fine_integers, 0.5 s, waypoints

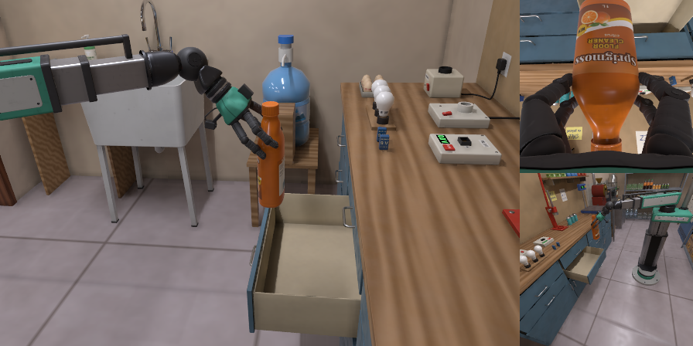R 384 -691 1030, 0 -69 -72, 100 0 0, 87, tips 19 -52 146, 18 51 146, -18 46 147, -18 -47 147. Camera -514 -800 1421, 87 13 -47, 13 -99 -3
38350,-69065,103006,17771,17703,-7141,8704,1930,-5213,14643,1842,5091,14644,-1842,4575,14660,-1842,-4729,14652

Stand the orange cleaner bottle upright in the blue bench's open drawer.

38423,-69132,97144,17796,17760,-7089,7228,1744,-2012,14243,2042,491,13744,-1642,280,13657,-1642,-329,13652
